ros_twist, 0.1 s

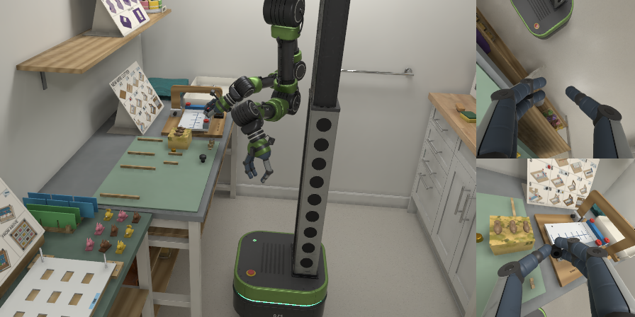R 409 -84 175, 71 -50 -50, -28 -84 46, 7, tips 0 -14 145, 12 7 145, -12 13 147. L 131 486 161, 0 -7 -100, -79 61 -4, 30, tips 0 24 145, 12 -23 147, -12 -23 147. Base. Camera 81 1879 949, 8 -89 -46, -99 -10 3

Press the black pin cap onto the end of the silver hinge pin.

right_twist: {linear: {x: 0.047, y: 0.034, z: -0.222}, angular: {x: -0.16, y: -0.05, z: 0.19}}
right_gripper: {position: 0.000}
right_thumb: {thumb_x: 0.000, thumb_y: -0.009, thumb_z: 0.005}
right_index: {index_x: 0.000, index_y: 0.000, index_z: 0.000}
right_middle: {middle_x: 0.000, middle_y: 0.000, middle_z: 0.000}
left_twist: {linear: {x: 0.000, y: 0.000, z: 0.000}, angular: {x: 0.00, y: 0.00, z: 0.00}}
left_gripper: {position: 0.030}
left_thumb: {thumb_x: 0.000, thumb_y: 0.000, thumb_z: 0.000}
left_index: {index_x: 0.000, index_y: 0.000, index_z: 0.000}
left_middle: {middle_x: 0.000, middle_y: 0.000, middle_z: 0.000}
cmd_vel: {linear: {x: 0.000, y: 0.000}, angular: {z: 0.00}}
